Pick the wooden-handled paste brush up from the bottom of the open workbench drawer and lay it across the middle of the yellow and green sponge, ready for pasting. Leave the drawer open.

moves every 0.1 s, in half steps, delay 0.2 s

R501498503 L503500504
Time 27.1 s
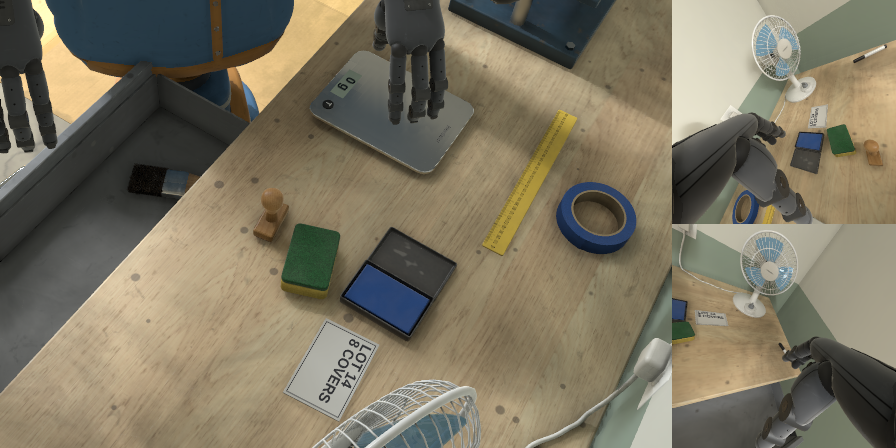C556 R435680406500600500523500403096t517487622i529606624m506607625r482607621e361665442 L537688430500600500477500597095t517513622i529394623m506393625r482393621e580691490

hold
Lr501511502
Lr504542495
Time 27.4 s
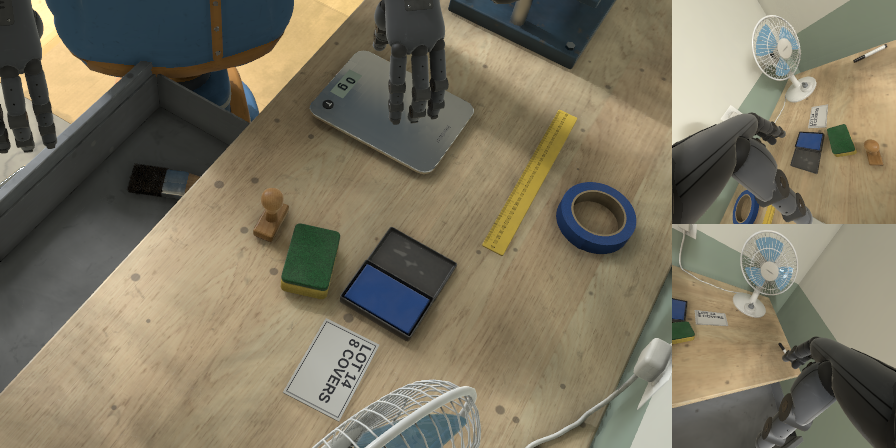C556 R435680405500600500523500403096t517487622i529606624m506607625r482607621e361665442 L537688430501600500477500597095t517513622i529394623m506393625r482393621e580691490

Lr505562468
Lr503550450
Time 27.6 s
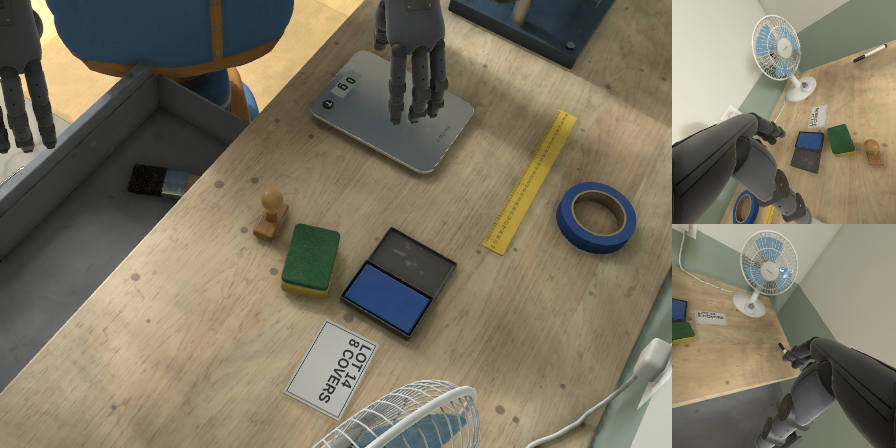C556 R435680405500600500523500403096t517487622i529606624m506607625r482607621e361665442 L537688430500600500477500597095t517513622i529394623m506393625r483401622e580691490

Lr501522458
hold
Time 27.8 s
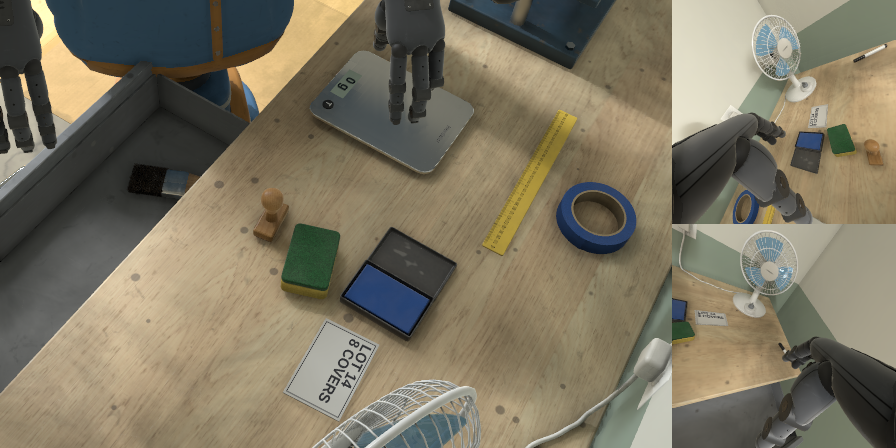C556 R435680405500600500523500403096t517487622i529606624m506607625r482607621e361665442 L537688430500600500477500597095t517513622i529394623m506393625r487450601e580691490

Lr500501493
Lr500499495
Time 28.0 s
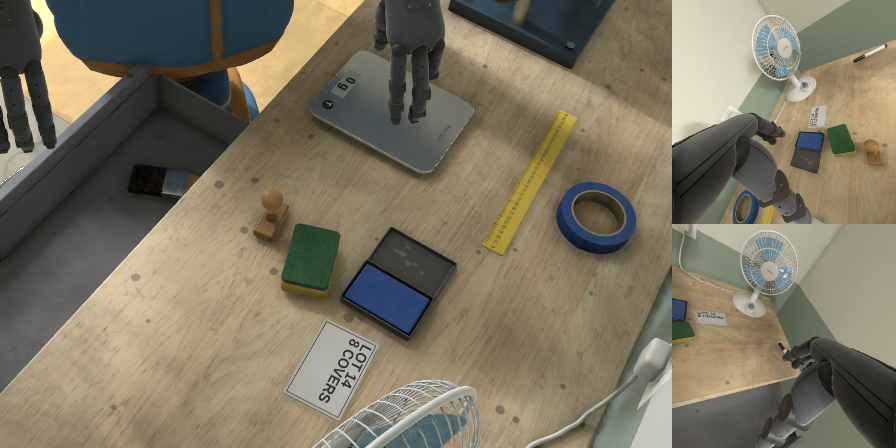C556 R435680405500600500523500403096t517487622i529606624m506607625r482607621e361665442 L537688430501600500477500597095t517513622i529394623m506393625r487461573e580691490

L498500504t500494502i499506501m500506500
L495502504t500489502i499511501m500512500e496494494
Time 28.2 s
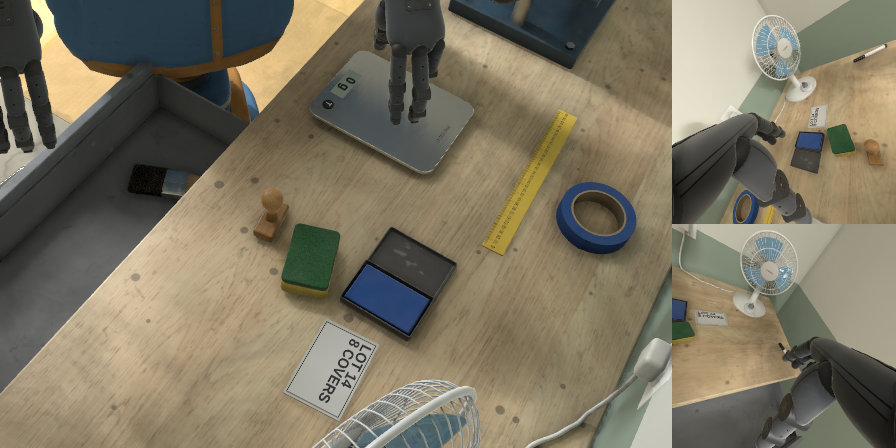C556 R435680405500600500523500403096t517487622i529606624m506607625r482607621e361665442 L537688430500600500477500597095t517513622i529394623m506393625r487461570e580691490

L492506507t500489501i499507500m500511500e499492497
L488510510500502500500t500495500i500505500m500505500e497494496
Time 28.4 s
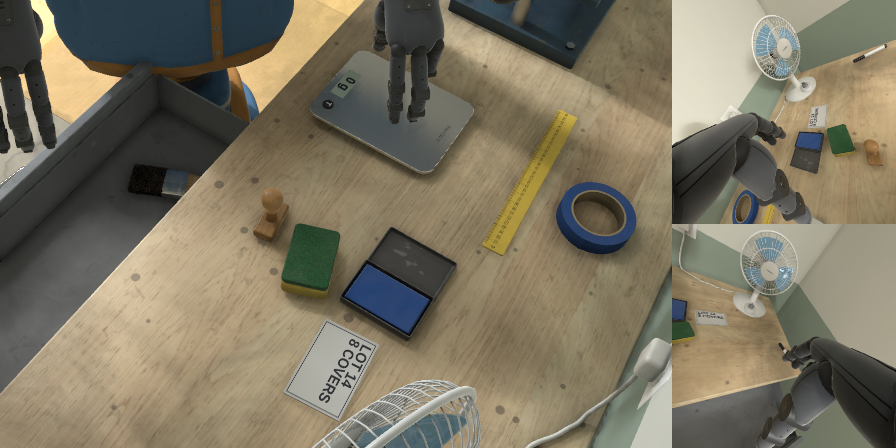C556 R435680405500600500523500403096t517487622i529606624m506607625r482607621e361665442 L536688430500600500477500597095t517510623i529399625m506397625r487460567e580691490

L481514511500504500500t500501500i500501500e497494496
R503500504 L473518513499504502500t500495501i500505501m500504500r500500499e499492497
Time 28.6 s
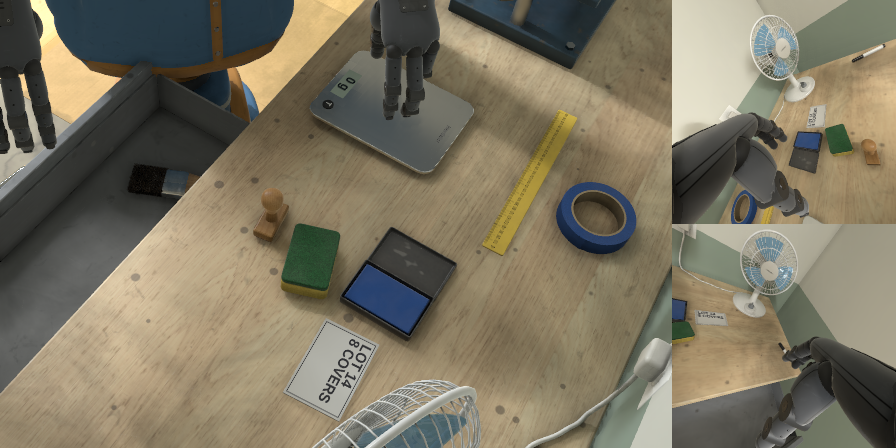C556 R435680405500600500523500403096t517487622i529606624m506607625r482607621e361665442 L535689430501600500477500597080t517502624i528404624m506404625r487460567e581690491

L468524515499504502500t500499500i500501500m500501500r500499500e497490496
L462528517500504500500t500494500i500503500m500502500r500500499e496490494
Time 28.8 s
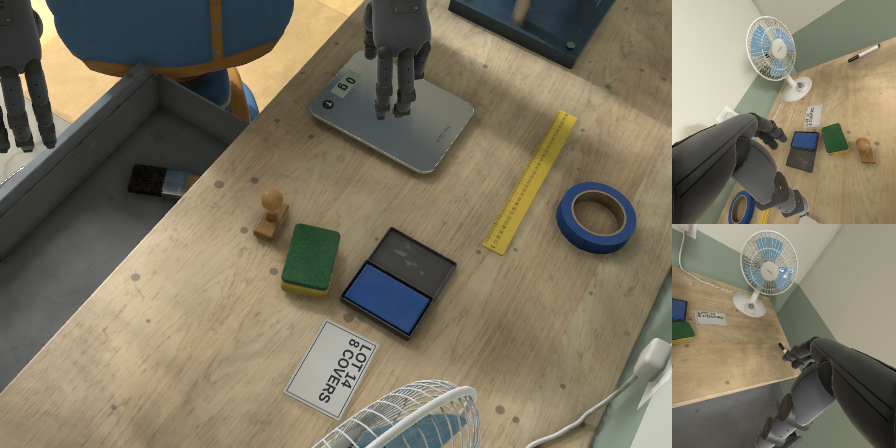C556 R435680405500600500523500403096t517487622i529606624m506607625r482607621e361665442 L532691431501600500479500598081t517503624i528405625m506405625r487460567e581689491

L457530518500506500500t500489501i500505501m500505500r500500497e495484493
L452534518499506502500t500501500i500499500m500499500r500500501e492486489
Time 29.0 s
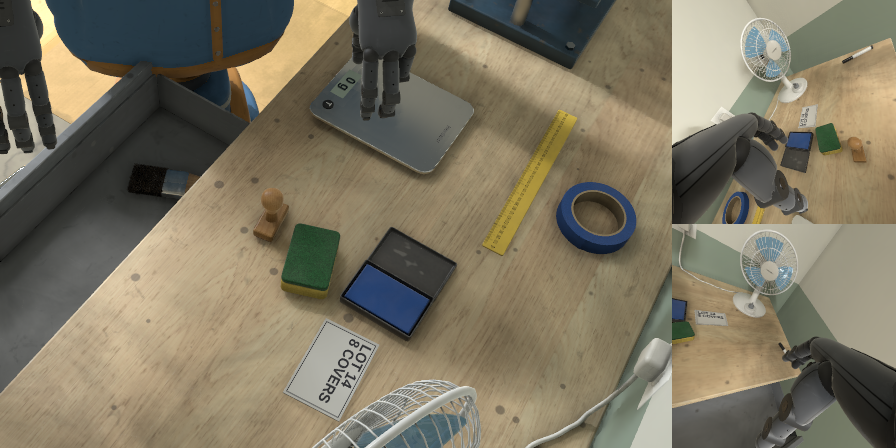C556 R435680405500600500523500403096t517487622i529606624m506607625r482607621e361665442 L528694433501600500480500598076t517500624i528407625m506407625r487459566e582688492

L449536521499506502500t500505499e489484486
L444540521500508500500r500500502e487478482
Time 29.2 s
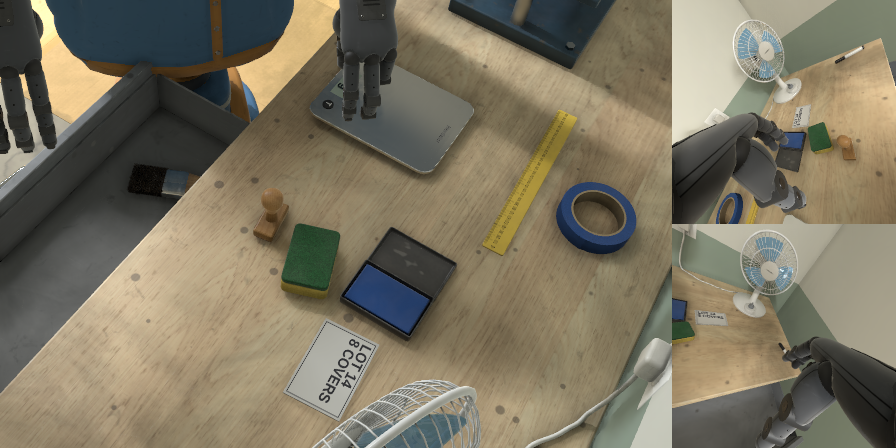C556 R435680405500600500523500403096t517487622i529606624m506607625r482607621e361665442 L523697434501600500482500598067t517494625i527410625m506409625r487460565e582686492

L442540522500508500500e480488474
R502498505 L438542524499508502500e471508465
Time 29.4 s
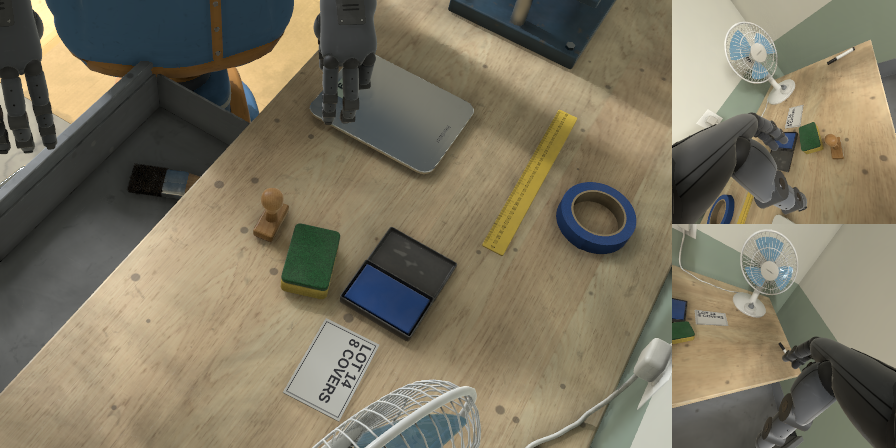C556 R435680405500600500523500403096t517487622i529606624m506607625r482607621e361666442 L517702436501600500485500599075t517499624i528407625m506406625r487460567e582684492

L435546525499508502500e465518459
L435546525500508500500
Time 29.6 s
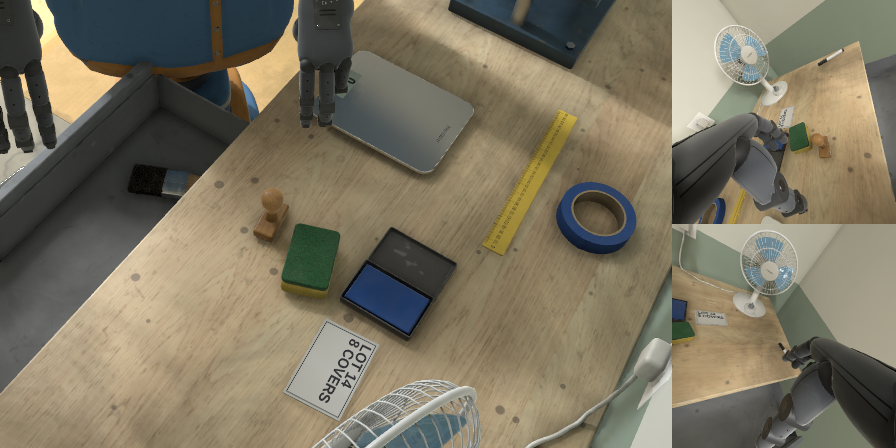C556 R435680405500600500523500403096t517487622i529606624m506607625r482607621e361665442 L511706439501600500488500599077t517500624i528407625m506406625r487460567e580682490

L435544525500508500500
L435544525500510500500e452520457
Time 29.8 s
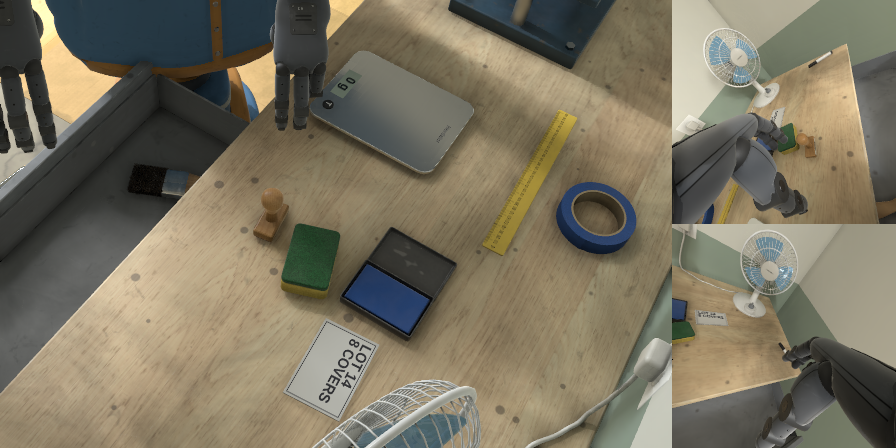C556 R435680406500600500523500403096t517487622i529606624m506607625r482607621e361665442 L503711441501600499491501600077t517500623i528407625m506406625r487460567e577683486

L434544524501510503500e450502461
L436544524501508503500e449502463
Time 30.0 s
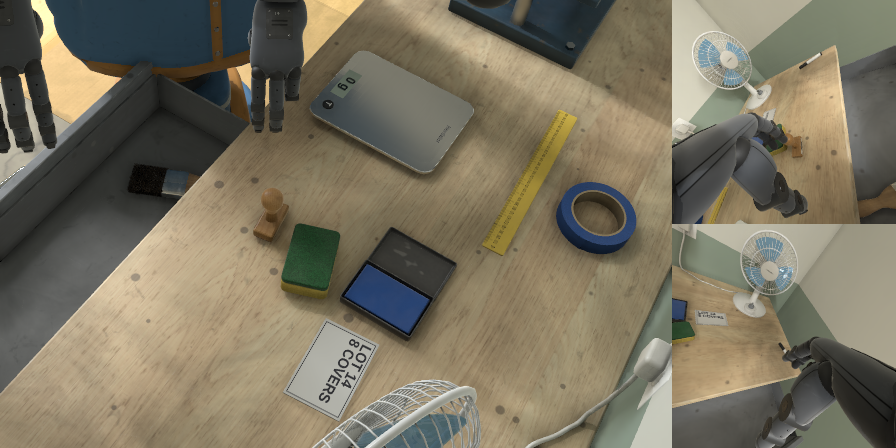C556 R435680406500600500523500403096t517487622i529606624m506607625r482607621e361665442 L496716444501600500494500600077t517500623i528407625m506406625r487460567e573686482

L439544523500508500500e449516463
L441542524500508500500
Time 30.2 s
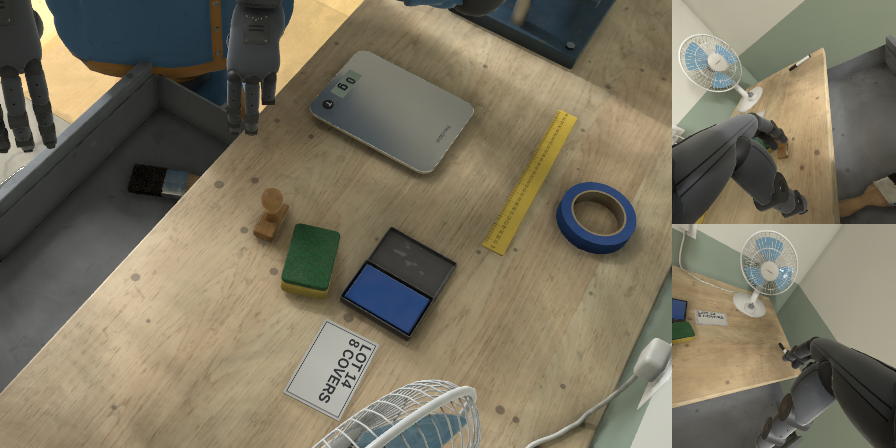C556 R435680406500600500523500403096t517487622i529606624m506607625r482607621e361665442 L489721446500600500497500600077t517500623i528407625m506406625r487460567e568686478

L443540523500506500500
L447538520500506500500
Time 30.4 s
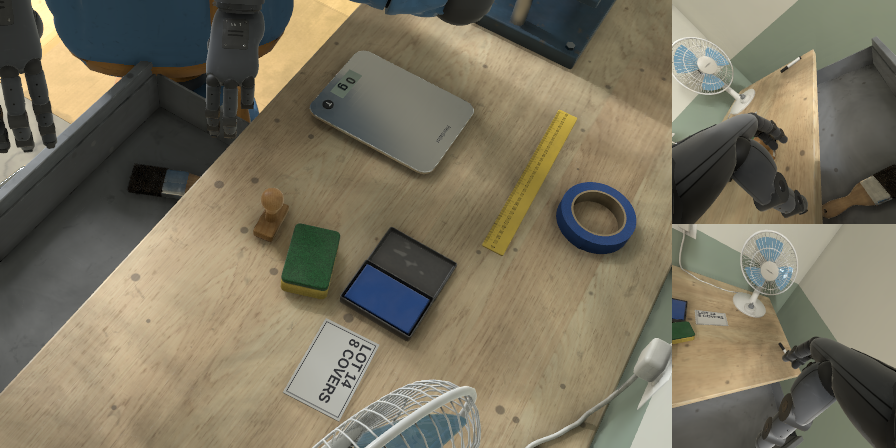C556 R435680406500600500523500403096t517487622i529606624m506607625r482607621e361665442 L482726448501600500501500600077t517500623i528407625m506406625r487460567e562687474

L452534518499506502500
L458530517499506502500
